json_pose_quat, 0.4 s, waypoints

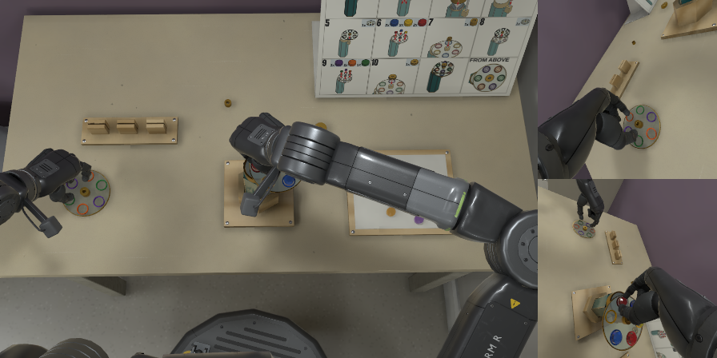R 441 79 196, 2 -8 -100, 46 89 -6, 4, tips 15 33 124, 16 59 125, 7 45 63, -10 42 56, -22 42 51. L 352 421 51, 0 1 -100, -94 33 0, 17, tips 14 -24 124, 15 -70 125, 7 -43 74, -10 -41 66, -22 -39 59. Base. Camera 139 -16 1091, 30 7 -95, 25 -97 1
{"right": {"position": [0.441, 0.079, 0.196], "rotation": [0.019, 0.235, 0.971, -0.034], "gripper": 0.004, "thumb": [0.015, 0.033, 0.124], "index": [0.016, 0.059, 0.125], "middle": [0.007, 0.045, 0.063], "ring": [-0.010, 0.042, 0.056], "little": [-0.022, 0.042, 0.051]}, "left": {"position": [0.352, 0.421, 0.051], "rotation": [0.004, -0.580, 0.815, 0.005], "gripper": 0.017, "thumb": [0.014, -0.024, 0.124], "index": [0.015, -0.070, 0.125], "middle": [0.007, -0.043, 0.074], "ring": [-0.010, -0.041, 0.066], "little": [-0.022, -0.039, 0.059]}, "base": [0.000, 0.000, 0.000]}

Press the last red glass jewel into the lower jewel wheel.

{"right": {"position": [0.441, 0.079, 0.193], "gripper": 0.001, "thumb": [0.016, 0.047, 0.120], "index": [0.018, 0.046, 0.120], "middle": [0.007, 0.044, 0.064], "ring": [-0.011, 0.042, 0.056], "little": [-0.021, 0.041, 0.052]}, "left": {"thumb": [0.015, -0.024, 0.124], "ring": [-0.010, -0.040, 0.066], "little": [-0.021, -0.039, 0.059]}}
